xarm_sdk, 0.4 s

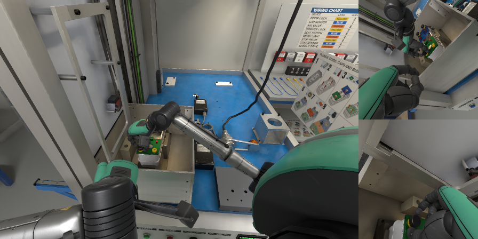R 523 -193 979, 12 -1 -99, 85 51 9, 15, tips 16 25 125, 15 67 126, 7 42 70, -10 40 61, -21 40 56. L 320 -62 1072, 26 25 -93, -83 55 -9, 0, tips 33 -78 95, 29 -110 121, 5 -40 64, -10 -37 59, -22 -38 54. Base. Head -36 36. Camera 84 -51 1437, 65 -47 -60, -58 -81 2
right.set_servo_cartesian([523.3, -192.9, 979.3, 174.6, 4.2, 120.8])
right.set_gripper_position(131)
right.move_thumb(15.9, 25.2, 124.7)
right.move_index(15.2, 67.5, 125.6)
right.move_middle(6.9, 42.4, 70.0)
right.move_ring(-9.9, 40.1, 61.3)
right.move_little(-21.5, 39.6, 55.7)
left.set_servo_cartesian([319.5, -62.4, 1072.5, -174.6, 20.4, -121.5])
left.set_gripper_position(0)
left.move_thumb(32.6, -77.6, 94.6)
left.move_index(28.7, -109.6, 121.3)
left.move_middle(5.4, -40.3, 64.3)
left.move_ring(-9.7, -37.4, 58.9)
left.move_little(-22.2, -37.8, 54.0)
base.move(0.0, 0.0, 0.0)
head.move(-35.6, 35.5)

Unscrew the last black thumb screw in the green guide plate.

right.set_servo_cartesian([522.9, -195.6, 977.4, 174.5, -17.0, 72.3])
right.set_gripper_position(128)
right.move_thumb(15.8, 25.3, 124.7)
right.move_index(15.5, 67.1, 125.6)
right.move_middle(6.4, 42.3, 73.0)
right.move_ring(-9.9, 41.1, 64.8)
right.move_little(-21.5, 39.6, 58.4)
left.set_servo_cartesian([319.0, -62.5, 1072.6, -174.6, 20.4, -121.6])
left.move_thumb(32.8, -77.9, 95.0)
left.move_index(29.3, -109.0, 121.3)
left.move_middle(5.4, -40.3, 64.2)
left.move_ring(-9.5, -37.6, 59.6)
left.move_little(-22.1, -37.8, 54.0)
